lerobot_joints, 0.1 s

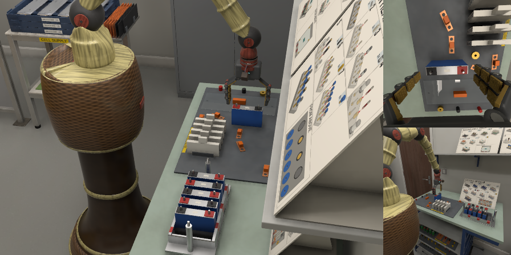R joints 0 29 35 82 -1 34 -87, 628 -6 111, 0 -1 -100, -100 6 0, 132. Torso joints 407. Base. Camera 707 -1544 1136, -16 79 -59, 99 16 -4
{"j1.pos": 0.5, "j2.pos": 29.3, "j3.pos": 35.2, "j4.pos": 81.8, "j5.pos": -0.6, "j6.pos": 33.5, "j7.pos": -86.6, "grip.pos": 100, "t1.pos": 407.4, "forward.pos": 0.0, "left.pos": 0.0, "turn_left.pos": 0.0}

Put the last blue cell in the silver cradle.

{"j1.pos": 0.5, "j2.pos": 31.5, "j3.pos": 36.1, "j4.pos": 80.8, "j5.pos": -0.6, "j6.pos": 31.4, "j7.pos": -86.5, "grip.pos": 100, "t1.pos": 407.4, "forward.pos": 0.0, "left.pos": 0.0, "turn_left.pos": 0.0}
